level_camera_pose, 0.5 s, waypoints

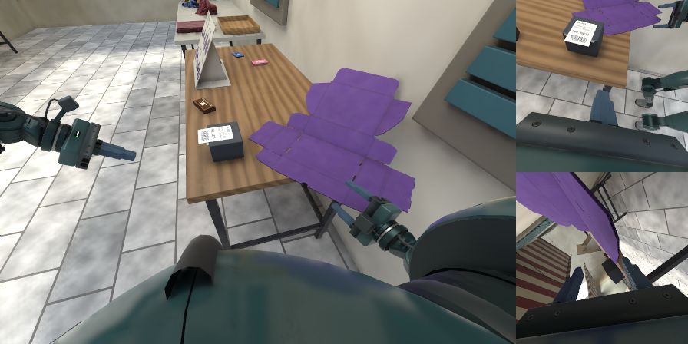R 235 434 291, -42 20 89, -27 90 -33, 70. L -337 346 361, 71 66 26, 29 7 -95, 0. Base. Head -14 49. Camera 1253, 0 75 66, 100 0 0
R559608323458520589473590467070 L416586340571566526529507405000 B500500500 E500500

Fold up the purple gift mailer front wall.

R565612315467527590475590464070
